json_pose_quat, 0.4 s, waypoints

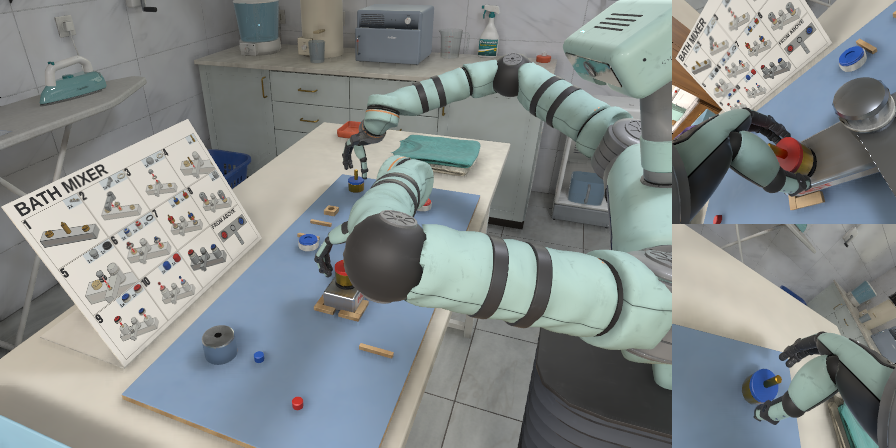R 698 -341 68, 0 0 -100, 80 -60 0, 61, tips 12 2 105, 20 76 106, 6 76 105. L 549 88 77, -1 -1 -100, -95 -31 1, 50, tips 13 -8 105, 20 -70 106, 5 -71 105. Base. Camera 264 759 587, 36 -79 -50, -92 -40 -3
{"right": {"position": [0.698, -0.341, 0.068], "rotation": [0.001, 0.894, 0.448, 0.000], "gripper": 0.061, "thumb": [0.012, 0.002, 0.105], "index": [0.020, 0.076, 0.106], "middle": [0.006, 0.076, 0.105]}, "left": {"position": [0.549, 0.088, 0.077], "rotation": [0.006, 0.810, -0.587, 0.000], "gripper": 0.050, "thumb": [0.013, -0.008, 0.105], "index": [0.020, -0.070, 0.106], "middle": [0.005, -0.071, 0.105]}, "base": [0.000, 0.000, 0.000]}

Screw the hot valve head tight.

{"right": {"position": [0.698, -0.342, 0.068], "thumb": [0.012, 0.003, 0.105]}, "left": {"position": [0.548, 0.088, 0.076], "rotation": [0.001, 0.965, -0.261, -0.007], "middle": [0.005, -0.070, 0.105]}}
